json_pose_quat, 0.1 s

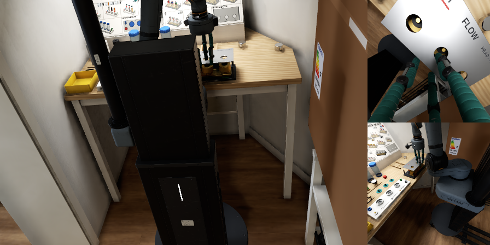R 410 -80 930, -1 0 -100, 100 0 -1, 41. Base. Camera -930 -234 1632, 78 18 -60, 11 -98 -15
{"arm": {"position": [0.410, -0.080, 0.930], "rotation": [0.002, -0.706, -0.708, 0.003], "gripper": 0.041}, "base": [0.000, 0.000, 0.000]}

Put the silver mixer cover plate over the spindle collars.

{"arm": {"position": [0.411, -0.080, 0.927], "rotation": [0.005, -0.706, -0.708, 0.007], "gripper": 0.030}}
